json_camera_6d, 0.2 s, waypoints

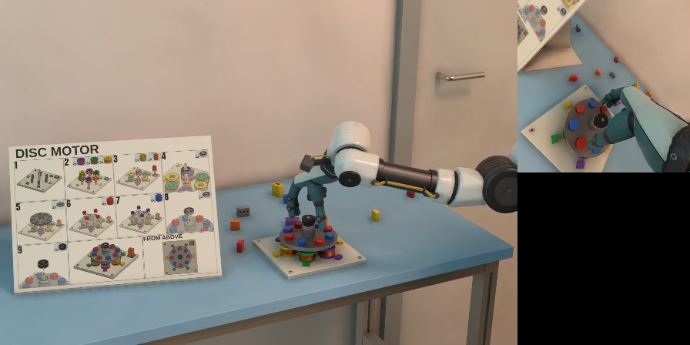R 108 98 1721, 0 94 35, -62 -28 73, 76, tips 15 2 127, 24 92 125, 6 93 126, -10 40 66, -21 39 60. Base. Camera 781, -1 -94 -35
{"arm": {"position": [0.108, 0.098, 1.721], "rotation": [-0.784, 0.216, -0.583, -0.621, -0.277, 0.733], "gripper": 0.076, "thumb": [0.015, 0.002, 0.127], "index": [0.024, 0.092, 0.125], "middle": [0.006, 0.093, 0.126], "ring": [-0.010, 0.040, 0.066], "little": [-0.021, 0.039, 0.060]}, "base": [0.000, 0.000, 0.000]}

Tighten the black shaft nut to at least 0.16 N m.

{"arm": {"position": [0.109, 0.098, 1.721], "rotation": [-0.784, 0.215, -0.583, -0.621, -0.277, 0.733], "gripper": 0.063, "thumb": [0.015, 0.004, 0.125], "index": [0.024, 0.080, 0.125], "middle": [0.006, 0.081, 0.126], "ring": [-0.010, 0.040, 0.066], "little": [-0.021, 0.039, 0.060]}, "base": [0.000, 0.000, 0.000]}
